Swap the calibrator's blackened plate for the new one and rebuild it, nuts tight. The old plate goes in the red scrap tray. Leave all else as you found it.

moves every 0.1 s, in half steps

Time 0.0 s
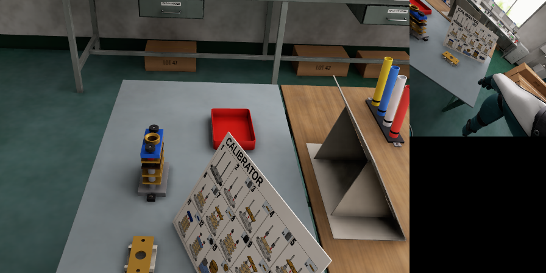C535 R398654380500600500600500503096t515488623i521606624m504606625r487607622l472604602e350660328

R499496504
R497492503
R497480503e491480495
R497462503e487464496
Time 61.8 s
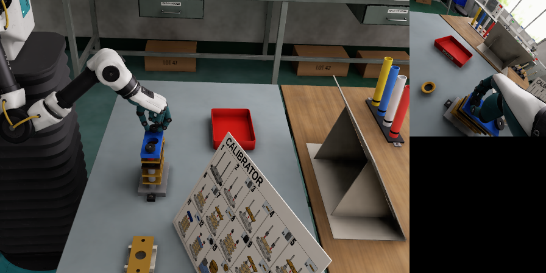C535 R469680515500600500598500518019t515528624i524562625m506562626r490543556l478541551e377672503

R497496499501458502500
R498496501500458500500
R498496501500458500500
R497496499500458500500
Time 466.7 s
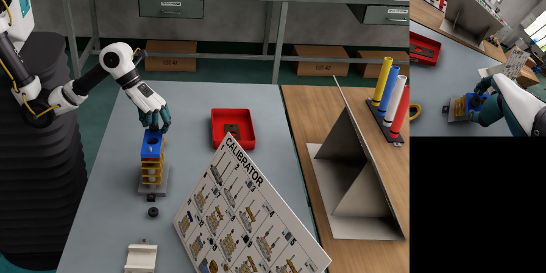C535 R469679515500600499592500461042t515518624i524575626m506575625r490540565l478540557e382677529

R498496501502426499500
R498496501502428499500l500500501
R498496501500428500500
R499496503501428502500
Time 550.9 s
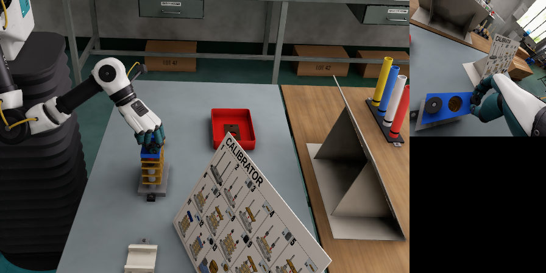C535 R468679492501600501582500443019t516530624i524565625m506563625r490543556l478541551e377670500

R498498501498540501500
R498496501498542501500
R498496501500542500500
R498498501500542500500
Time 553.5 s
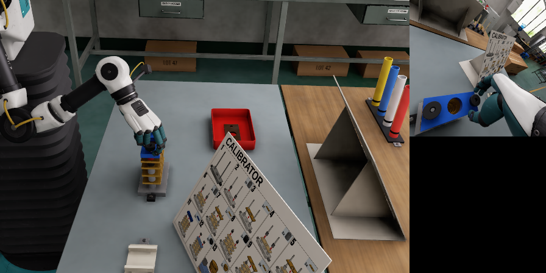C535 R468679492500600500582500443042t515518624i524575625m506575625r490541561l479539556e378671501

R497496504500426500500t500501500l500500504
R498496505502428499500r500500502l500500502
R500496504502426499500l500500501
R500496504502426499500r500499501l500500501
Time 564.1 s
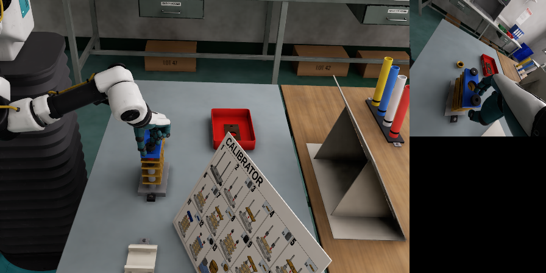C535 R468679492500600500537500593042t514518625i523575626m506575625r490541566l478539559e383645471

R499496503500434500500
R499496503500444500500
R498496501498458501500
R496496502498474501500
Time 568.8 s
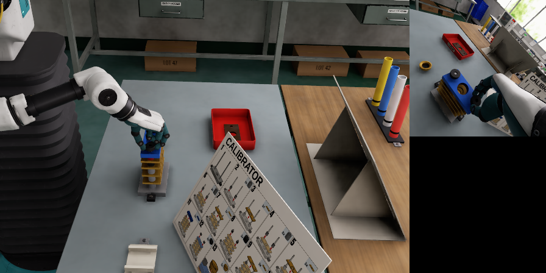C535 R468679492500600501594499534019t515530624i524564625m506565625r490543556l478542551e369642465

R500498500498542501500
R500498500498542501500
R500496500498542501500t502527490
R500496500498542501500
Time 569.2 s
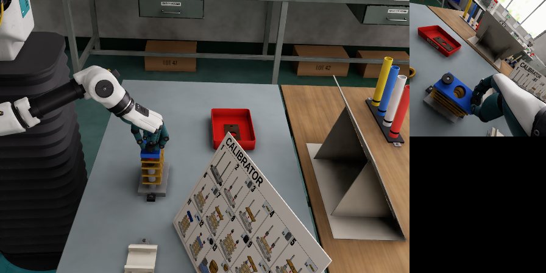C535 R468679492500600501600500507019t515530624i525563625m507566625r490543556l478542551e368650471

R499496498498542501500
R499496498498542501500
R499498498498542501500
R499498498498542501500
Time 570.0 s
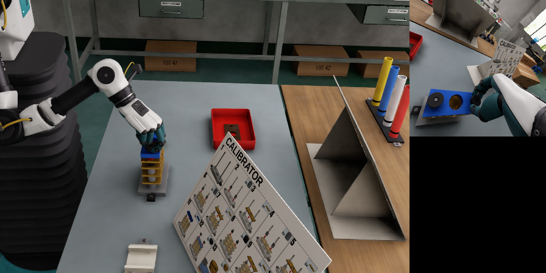C535 R469679492501600501588500452019t516530624i525563625m507565625r490543556l478542551e375668495

R497496499498542501500
R499496498498540501500
R497496499499540503500
R497496499499542503500
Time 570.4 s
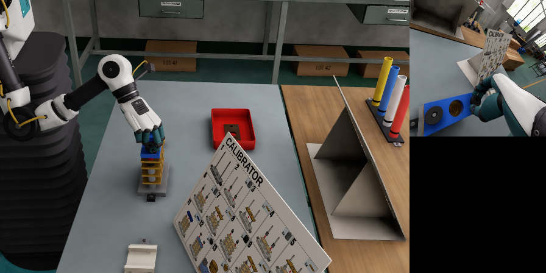C535 R469679492501600501571500430019t516530624i525563625m507565625r490543556l478542551e381672506

R497496499498542501500
R497496499498542501500
R496498500498542501500
R496496500499542503500
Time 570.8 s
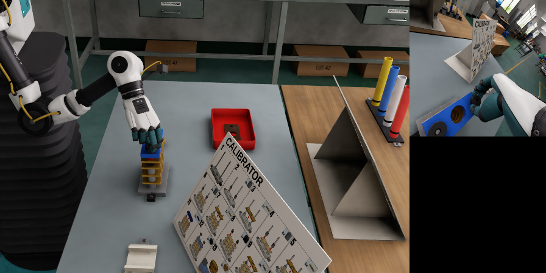C535 R469679492501600500549500413019t516530624i525563625m507565625r490543556l478542551e387673516

R496496500499542503500
R496496500499540503500
R496496500498536501500
R496498500498528501500
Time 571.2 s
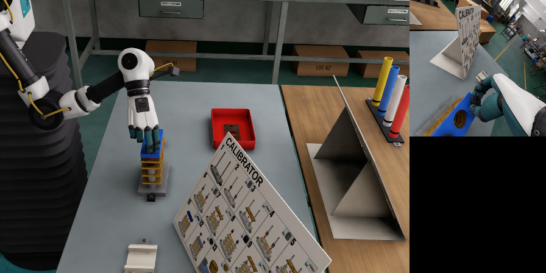C535 R469679492501600500525500403019t516530624i525562625m507564625r490543556l478542551e393671522

R496498500500520500500
R496498500501512502500
hold
hold
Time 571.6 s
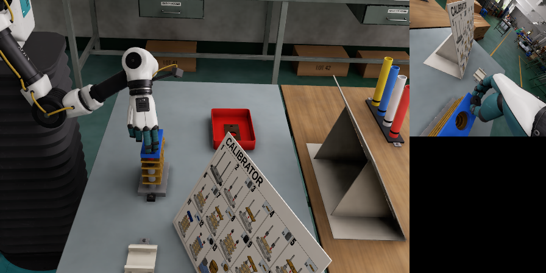C535 R469679492501600500518500402019t516530624i525562625m507564625r490543556l478542551e395671523

R496498500498492501500t500522492i497491497m499491496
R496498500498482501500t500508498i499497499m500497499
R493498499501466502500t500499500i500501500m500501500
R495498498501452502500t500497500i501503500m501503500
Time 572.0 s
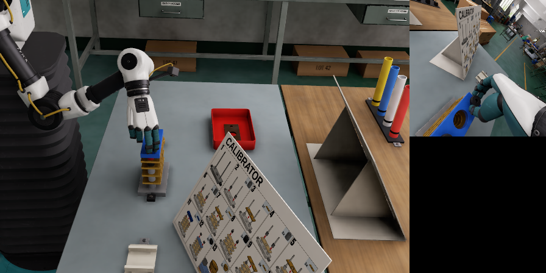C535 R469679492501600500532500405022t518527625i525564625m506565625r490543556l478542551e393672521

R496498500501438502500t499496500i501505500m500506500
R496498502500430500500t498490499i500512500m500510500r500498504l501498502
R497498504500426500500t498490499i499509500r500499504l500499503
R497496504500424500500t499494499r500498507l501498506
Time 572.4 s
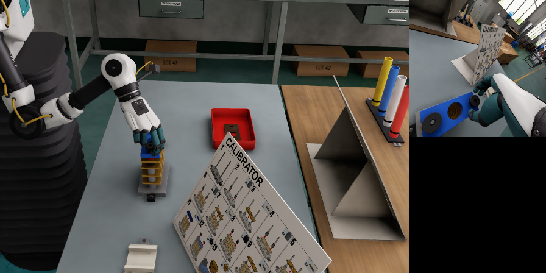C535 R469679492500600500566500425040t516519624i525574625m506574625r490541559l479541553e384673511

R498496505500424500500t499500500l500499505
R498496505500426500500r500500504l500499502
R498498505500426500500r500500502l500500502
R499498503503426501500r500500502
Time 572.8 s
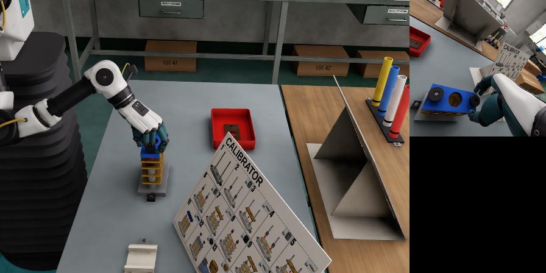C535 R469679492500600499596499471042t515518624i524575625m506575625r490541564l479539558e374666491

R499498503503426501500
R499496503503426501500r500500501l500500501
R498496505502426499500r500500501
R500496504502426499500l500500501
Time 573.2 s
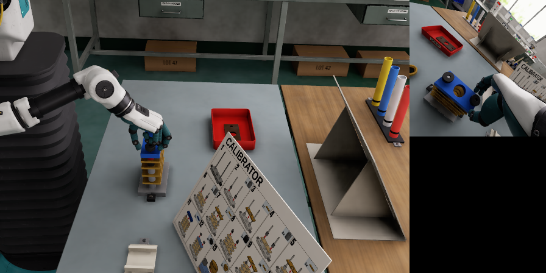C535 R468679492500600500598500520042t515518624i524575625m506575625r490540566l478539559e369649470

R499498503502426499500
R501498502502426499500
R501498502500426500500
R501496502500428500500
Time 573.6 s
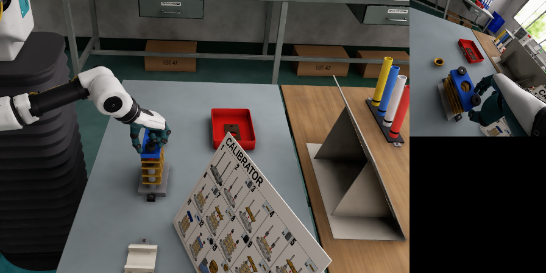C535 R468679492500600499577500564042t515518624i524575625m506576625r490540566l478539559e372641465

R501496502501426502500
R501498502503426501500
R500498504502426499500
R499498503500428500500
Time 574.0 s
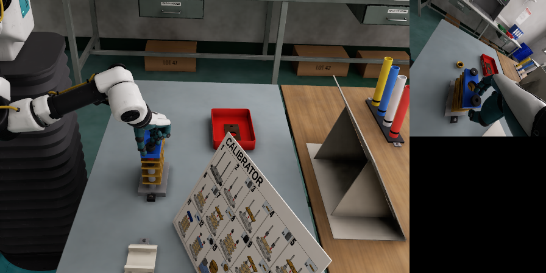C535 R469679492500600501537499593042t515518624i524575625m506576625r490540566l478539559e383645471

R499496503500434500500
R499496503500442500500
R499496503498458501500
R496496502498474501500
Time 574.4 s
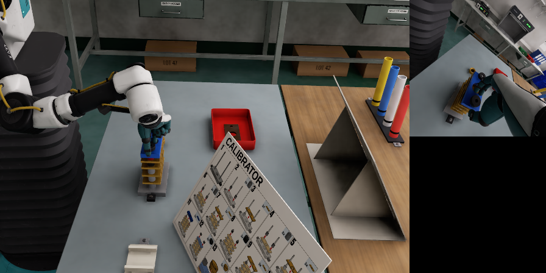C535 R469679492500600501503499600042t515518624i524575625m506576625r490540566l478539559e395647480

R496496502498486501500
hold
hold
hold
Rt500505500i500496500m500496500
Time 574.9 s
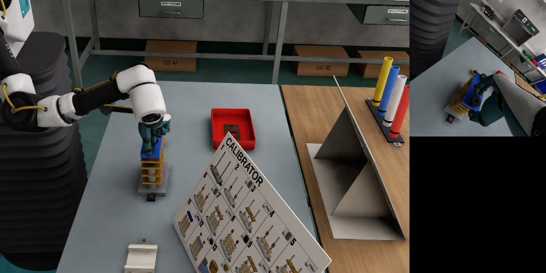C535 R469679492499600500499500600041t515519624i524575625m506575625r490540566l478539559e397648482

hold
Ri500496500m500496500
Rt500504500i500496500m500496500
Ri500496500m500496500
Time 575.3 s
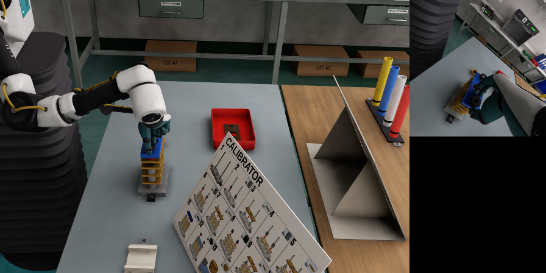C535 R469679492499600500499500600030t515524624i524569625m506570625r490540566l478539559e397648482

Rt500504500i500496500m500496500
Rt500504500i500496500m500496500
Rt500504500i500496500m500496500
Rt500504500i500496500m500496500
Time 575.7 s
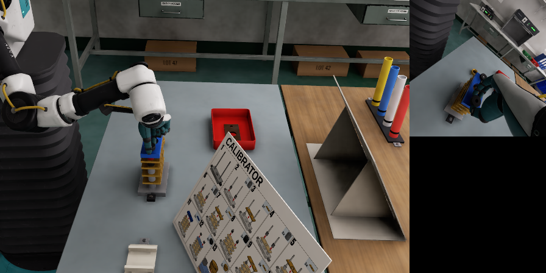C535 R469679492499600500499500600023t515527625i524564625m506566625r490540566l478539559e397648482

Rt500499500i500496500m500501500
Rt501510497i499497499m500496498r500500499l500500499
Rt502521493i498492497m499491496r500500497l500500497
R498496501500504500500t502522493i498492497m499490496l501500497
R498496501500508500500t501519494r500500497
R497496504499514498500i499491497m500491497r500500497l501501498
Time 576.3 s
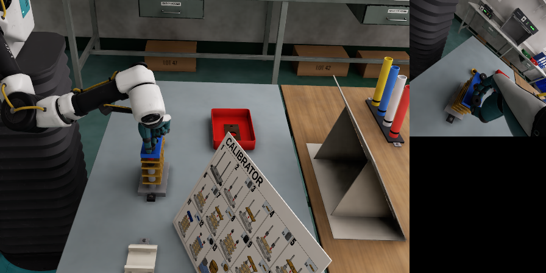C535 R469679492499600500501500600020t515530624i524564625m506565625r490540563l479540557e396648481

R497496504499522498500l500500498
R499494503500532500500r500500497l500500498
R499496503500538500500r500500497l500500498
R499496503500540500500
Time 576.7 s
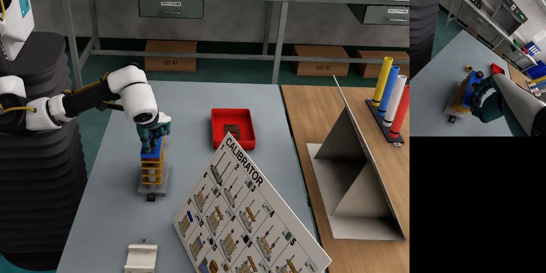C535 R468679492499600500520500598019t514530624i524563625m506565625r490540560l479540554e390647477

R499494503500542500500r500501497l500501498
R499496503502542499500
R498496501501542497500
R498496501499542498500t503518495r500501499l500501499
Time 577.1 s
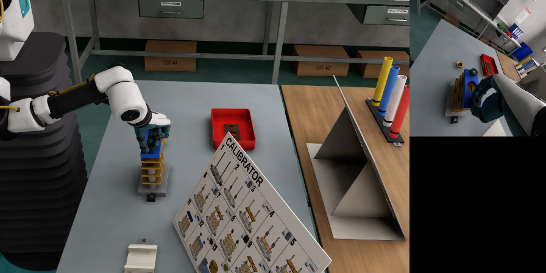C535 R468679492500600501547500588019t514530624i524563625m506565625r490541557l479541552e382645470

R498496501500540500500
R499496503500542500500t504519494i498491497m500490496r499501499
R499496503500542500500r499501499
R498496501500540500500
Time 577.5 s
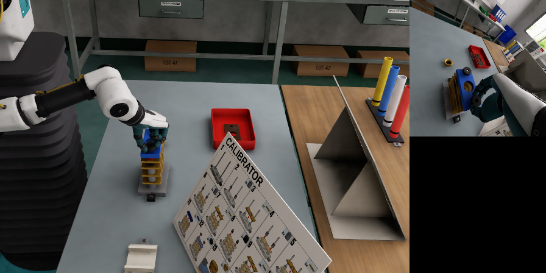C535 R468679492500600501567500574019t515530624i524563625m506565625r490542556l478542551e375641466

R498496501500540500500
R498496501500542500500
R498496501497542499500t502521493i498489497m499489496r500501500
R498496501497542499500t502522492
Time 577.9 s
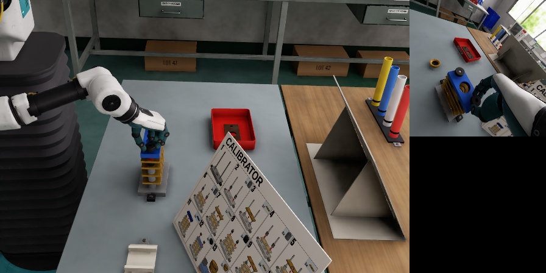C535 R468679492500600501587500550019t516530624i524564625m506565625r490543556l478542551e370640464

R499496503500542500500t502524491i498487496m499487495
R499496503500542500500
R501496502500540500500
R500496500500542500500
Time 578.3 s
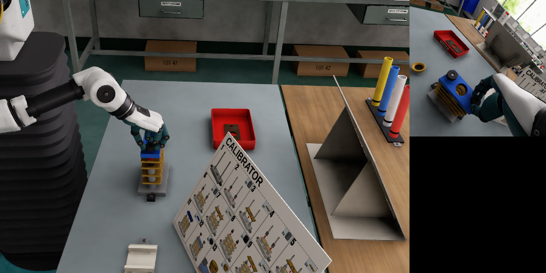C535 R468679492500600501597500524019t516531624i524564625m505565625r490543556l478542551e368646467

R500496500500542500500
R498496501498542501500t502525490i497486495
R500496500498540501500
R500496500498540501500
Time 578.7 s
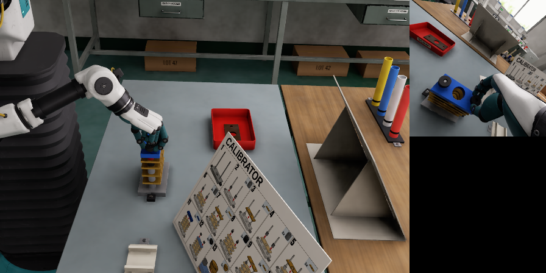C535 R468679492500600501600500496018t516531624i524564625m505564625r490543556l478542551e369655475

R500496500498542501500
R498496501498542501500
R498498501498542501500
R500498500498540501500
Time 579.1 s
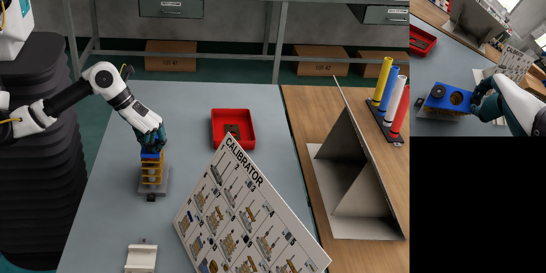C535 R469679492500600501595500468018t516531624i524564625m505564625r490543556l478542551e373665488

R500498500498540501500
R498498501498542501500
R498498501500542500500
R499498498500540500500
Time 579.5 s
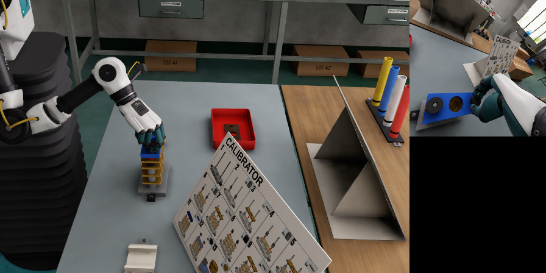C535 R469679492501600501582500443018t516530624i524564625m505564625r490543556l478542551e378671501

R497496499498540501500
R497496499498542501500t500526490
R497496499498542501500
R497496499500542500500
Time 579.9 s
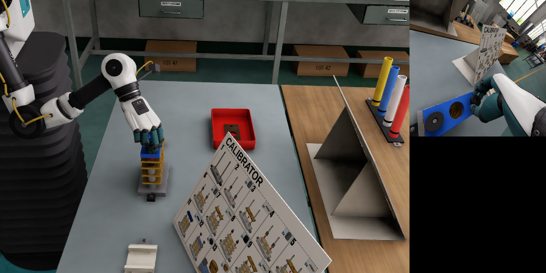C535 R469679492501600500563500423019t516530624i524564625m505564625r490543556l478542551e384673512

R497496499500542500500
R497496499498542501500
R497496499498540501500
R497496499498538501500
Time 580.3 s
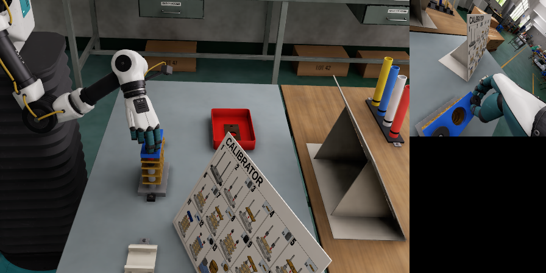C535 R469679492501600500540500408018t515530624i524563625m505564625r490543556l478542551e390672519

R497496499500536500500
R497496499500530500500
R496496500500520500500
R496498500500512500500
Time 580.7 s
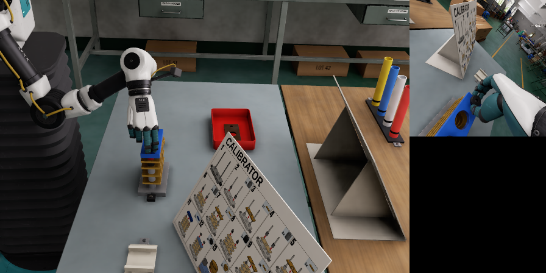C535 R469679492501600500520500402018t515530624i524563625m505564625r490543556l478542551e394671523

hold
hold
hold
R497496499499490503500t500513496i499493498m501494498
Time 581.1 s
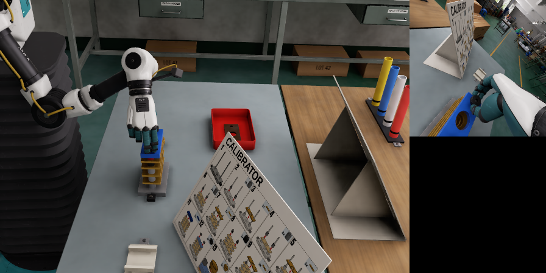C535 R469679492501600500517500402018t515530624i524563625m505564625r490543556l478542551e395671523

R496496500499480503500t499500500i500499500m500499500
R495496498500466500500t500498500i500502500m500502500
R496498500500452500500t499497500i500504500m499504500
R497498499500438500500t499490500i500511500m500511500r500499502l500499501
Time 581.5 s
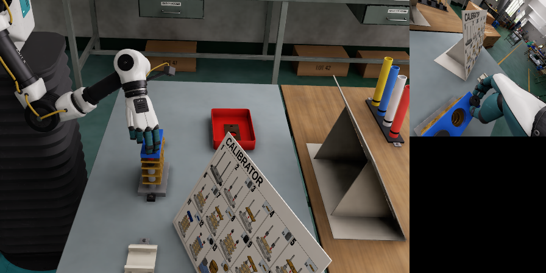C535 R468679492500600500541500409026t515526624i524567625m505567625r490543556l478542551e391672520

R498498501500430500500t499490500i499511500r500500504l500500503
R498496501502426499500t500493500i500507500m501506500r500499504l500499504
R499496503502426499500t500498500i500501500m501502500
R499496503500426500500r500497504l501498505
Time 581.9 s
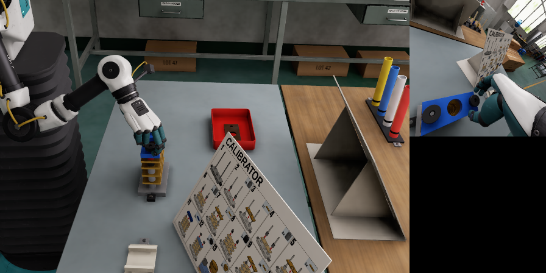C535 R468679492500600500579500439042t514518624i524575625m506575625r490542561l478541555e381672506

R500496504500426500500r500498504l501498503
R498496505502426499500r500499505l501499503
R498498505502426499500r500500502l500500502
R497498504502426499500r500500502
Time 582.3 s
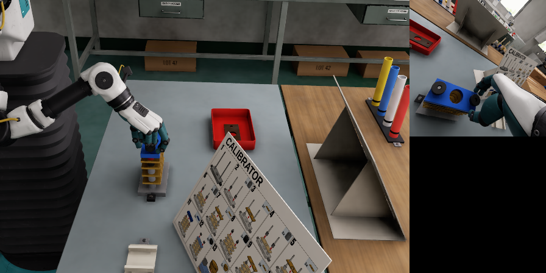C535 R468679492499600499597500477042t514518624i524575625m506575625r490540565l479539559e372663484

R499496503502426499500
R502496504502426499500
R502496504502428499500
R502496504502428499500
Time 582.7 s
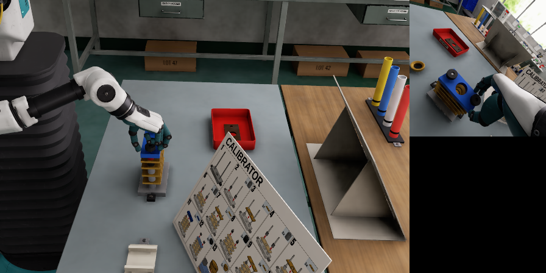C535 R468679492500600499595501532042t514518624i524575625m506575625r490540566l478539560e369646468

R501494502502426499500
R501496502503426501500
R501496502503426501500
R502496504502426499500
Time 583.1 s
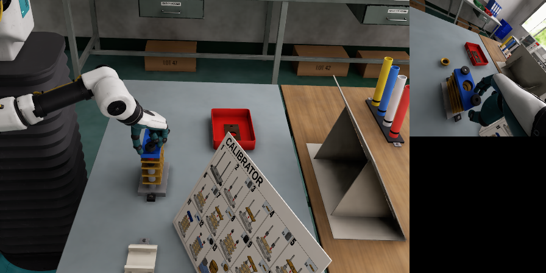C535 R468679492500600500568500573042t514518624i524575625m506575625r490540566l478539560e374641466

R502496504502426499500
R502496504500428500500
R499496503500428500500
R499496503500434500500
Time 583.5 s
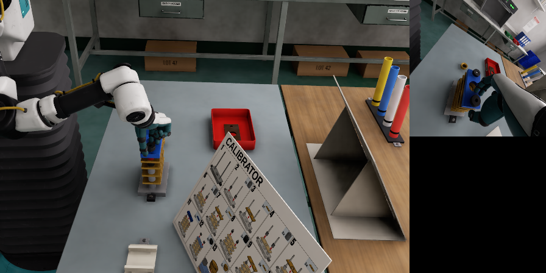C535 R469679492500600500526500597042t514518624i524575625m506575625r490540566l478539560e387646474

R499498503500442500500
R499498503498458501500
R497496504498472501500
R496496502
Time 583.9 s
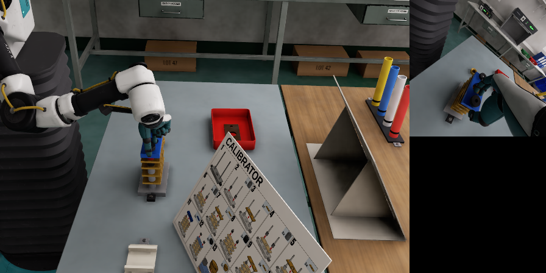C535 R469679492500600500500500600042t514518624i524575625m506575625r490540566l478539560e396648481

R496496502500496500500
hold
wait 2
Rt501505500i500495500m500495500
hold
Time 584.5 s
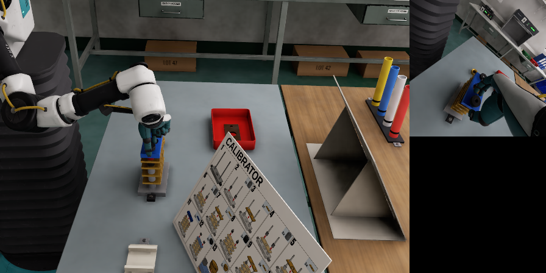C535 R469679492500600500499500600037t515520624i524572625m506573625r490540566l478539560e397648481

Rt500505500i500495500m500495500
Rt500504500i500495500m500495500
Rt500504500i500495500m500495500
Rt500504500i500495500m500495500
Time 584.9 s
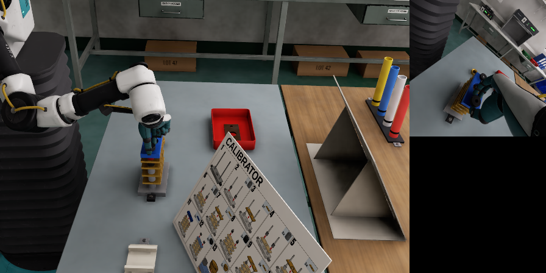C535 R469679492500600500499500600026t515525624i524566625m506566625r490540566l478539560e397648481

Rt500504500i500495500m500495500
Rt500505500i500495500m500495500
R498496501t500505499i499498499m500498499
Rt501515496i498494498m500494497r500501498l501500498
Rt502525491i498489496m499489494r500500497
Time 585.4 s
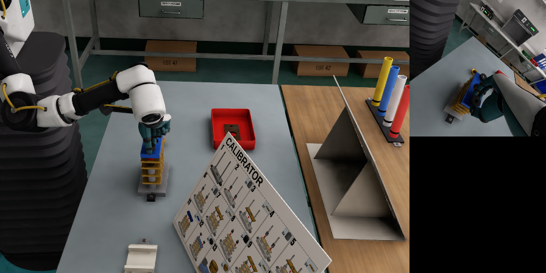C535 R469679492500600500499500600021t515528624i524564625m506565625r490540566l479539559e397648481

Rt503527490i498486495m499487494r500500497l501500497
Rt503527490i498485495m499485494r500500497
Rr500500497l501500497
R497494504500502500500r500500497
